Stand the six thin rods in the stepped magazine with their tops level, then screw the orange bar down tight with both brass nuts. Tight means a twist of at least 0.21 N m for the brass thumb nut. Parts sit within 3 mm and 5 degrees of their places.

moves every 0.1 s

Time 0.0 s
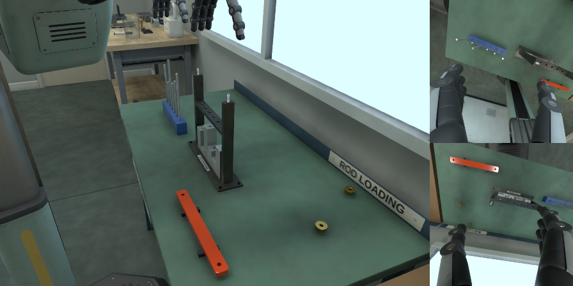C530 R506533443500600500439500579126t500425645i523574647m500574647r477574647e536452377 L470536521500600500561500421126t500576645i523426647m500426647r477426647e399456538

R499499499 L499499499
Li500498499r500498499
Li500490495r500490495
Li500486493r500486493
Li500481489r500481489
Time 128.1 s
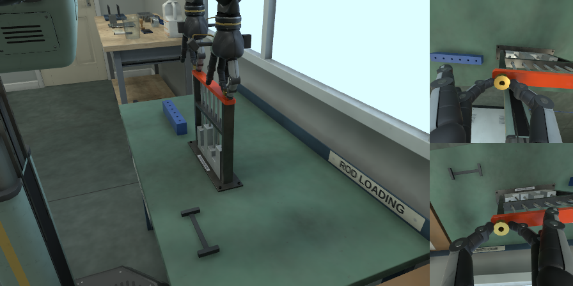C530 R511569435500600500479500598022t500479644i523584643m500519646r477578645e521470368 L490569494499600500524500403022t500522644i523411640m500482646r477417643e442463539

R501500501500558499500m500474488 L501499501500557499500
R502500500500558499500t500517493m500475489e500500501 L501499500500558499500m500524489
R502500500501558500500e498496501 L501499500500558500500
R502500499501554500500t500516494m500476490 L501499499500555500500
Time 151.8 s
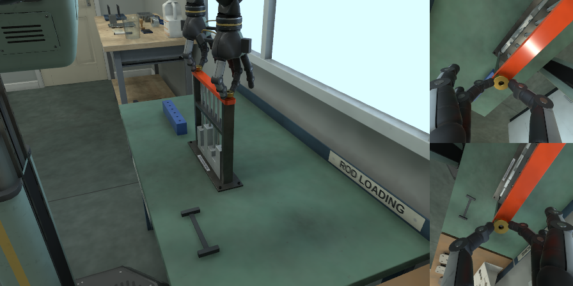C530 R512570436500600500560500580022t500479644i523582644m500519646r477578645e522472368 L490570494500600501442500418022t500521644i523421644m500481645r477422645e443461537

R500499500500504500500
hold
hold
R500499500500508500500e500499501 L500499501500508499500
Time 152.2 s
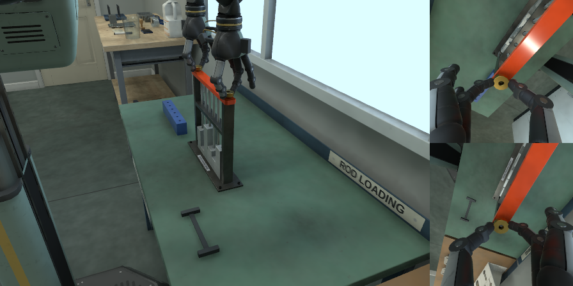C530 R512570436500600500562500578022t500479644i523582644m500519646r477578645e522472367 L490570494500600500440500420022t500521644i523421644m500481645r477422645e442461538

R500499499500514500500 L500499501500514499500
R500499499500510500500 L500499501500510500500
hold
hold
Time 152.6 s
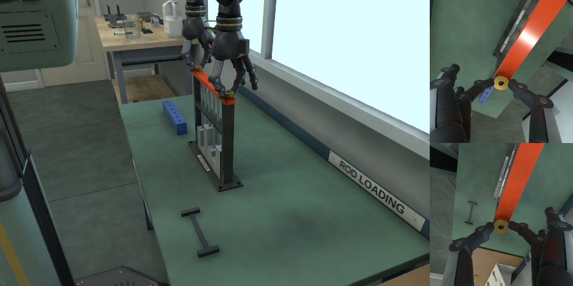C530 R512570436500600500572500570022t500479644i523582644m500519646r477578645e522472367 L490570494500600500430500428022t500521644i523421644m500481645r477422645e442460538

Rt500521491i500499500m500467483 Lt500479491i500501501m500531485
Rt500507498m500488496 Lt500493498i500501500m500511497
Rt500499500i500501500m500500501 Lt500501500i500500499m500500501
Ri500501500m500501500 L500499500i500499500m500499500
Li500499500
R499500500t500500499m500500499 Lt500499499m500499499
Rt500498500m500502500 Lt500501500m500497500
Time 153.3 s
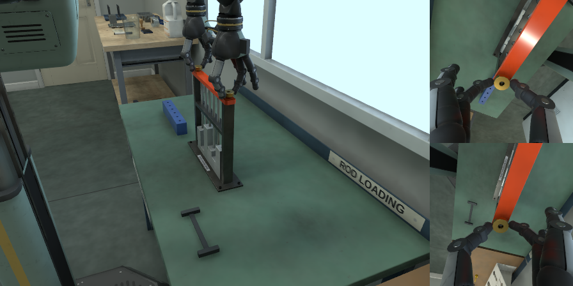C530 R513570436500600500572500569028t500475645i523582644m500521646r477578645e522472367 L490569494500600500430500429028t500524645i523421644m500479646r477422645e442460537

Rt500494500i500507496m500508500r500508496 Lt500505500i500492496m500494500r500492496
Rt500493500i500511493r500514492 Lt500506500i500486492r500485491
Ri500515490m500505500r500519488 Lt500506500i500486492m500496501r500484490
Rt500499500i500513490r500513491 Lt500503500i500487491r500485490
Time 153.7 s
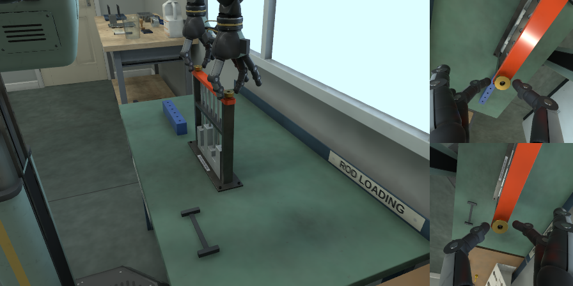C530 R513570436500600500572500569041t500469645i523595636m500528647r477594636e522472367 L490570494500600500430500429039t500530645i523407637m500473646r477407636e442460538

Ri500509493r500511492 Lt500501500i500490492r500489492
R499498498 L499497499i500492494r500493495
R499489498i500504496r500504496 L499489499t500499500
R499478499i500503497e493480499 L499478499
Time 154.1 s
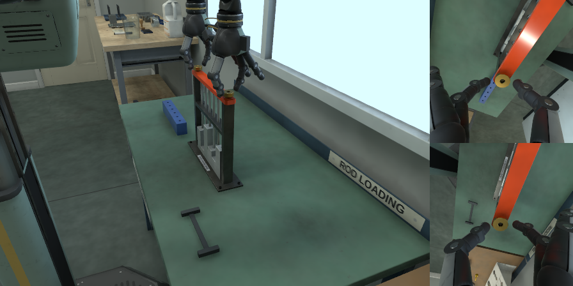C530 R513567436500600500572500569040t500470645i523600632m500528647r477601631e522471367 L490567494500600500430500429040t500530645i523398630m500472647r477398630e441459538

R498466499i500503497r500501499e488468500 L498467498i500499499r500500499
R497459500i500503498r500504496e488468497 L497461498
R498463499r500504496e488472496 L499465498r500499499
R500474498i500503497e488476498 L501474498
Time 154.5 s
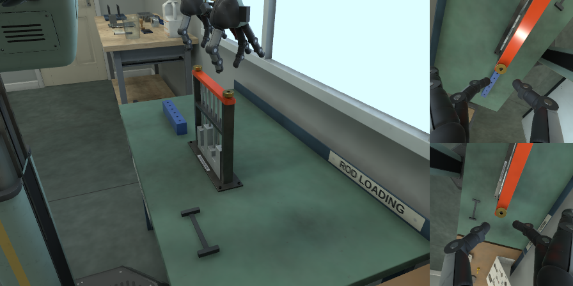C530 R512551436501600500572499569040t500470645i523601631m500528647r477600632e516457365 L490552494500600500430500429039t500530645i523397629m500472647r477397629e436452537

R501486499r500502498e492486500 L501486499
hold
hold
Rr500502498
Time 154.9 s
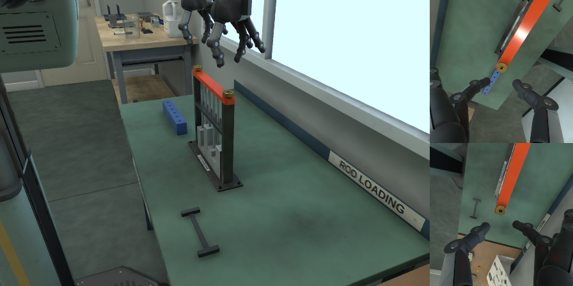C530 R513549436500600500572500569040t500470645i523603629m500528647r477599633e514454365 L491550494500600500430500428039t500530645i523397629m500472647r477397629e435451536

R498499498
R498499498
Rr500505496
R498499499 L499499499
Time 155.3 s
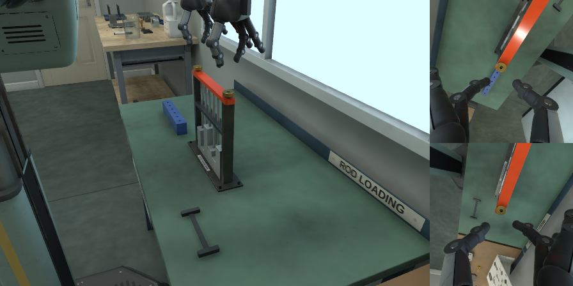C530 R512549436500600500572500569040t500470645i523603629m500528647r477599633e514454365 L490550494500600500430500429039t500530645i523397629m500472647r477397629e435450536

Rr500504496 L499499499
Rr500503497
Rr500503497
hold
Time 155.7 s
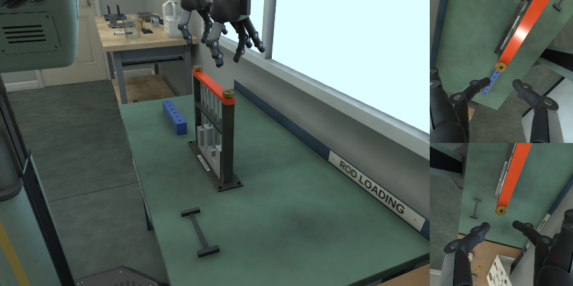C530 R512549436500600500572500569040t500470645i523603629m500528647r477600632e514454365 L490550494500600500430500429039t500530645i523397629m500472647r477397629e434450536

hold
hold
Rr500504496
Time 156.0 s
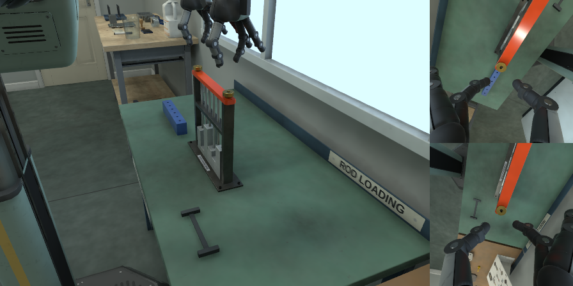C530 R512549436500600500572500569040t500470645i523603629m500528647r477600632e514454365 L490550494500600500430500429039t500530645i523397629m500472647r477397629e434450536

done
